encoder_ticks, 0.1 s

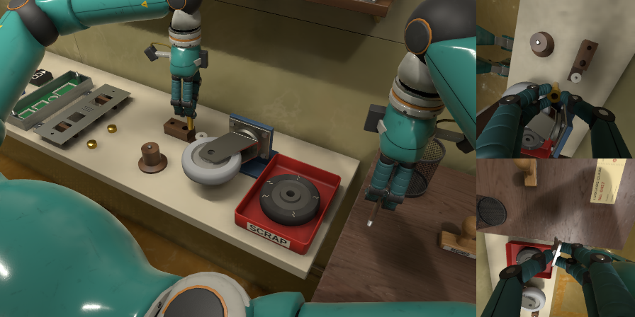R joints 132 101 -64 116 121 -111 -140, 391 -318 227, 1 1 -100, -98 -21 -1, 2, tips 0 -11 145, 12 12 146, -12 4 145. L joints 127 58 -69 97 -72 102 87, 499 99 142, -5 -1 -100, 95 29 -5, 11, tips 0 15 145, 12 -14 146, -12 -13 147. Torso joints 330. Base. Camera -20 -330 624, 63 37 -69, 52 -86 1
3553,3194,1317,3370,3423,788,458,2,0,-11,145,12,12,146,-12,4,145,3491,2704,1268,3149,1225,3204,3043,11,0,15,145,12,-14,146,-12,-13,147,330,0,0,2048

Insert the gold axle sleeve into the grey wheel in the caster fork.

3553,3194,1317,3369,3423,788,458,0,0,3,138,12,0,141,-12,-6,141,3524,2648,1274,3130,1244,3215,3093,0,0,0,138,12,-2,142,-12,-1,142,330,0,0,2048
